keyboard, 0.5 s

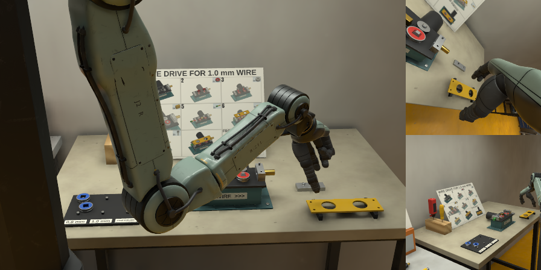R 277 561 988, 36 93 -12, 31 0 95, 98, tips 20 -2 148, 30 114 152, 8 118 150, -13 48 80. Base. Camera 699, 0 42 91, 100 1 0

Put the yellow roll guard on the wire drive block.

> d60 f37 w24 i2 q12 j12 x20 thumb 0 7 0 index 0 -7 0 middle 0 -8 0
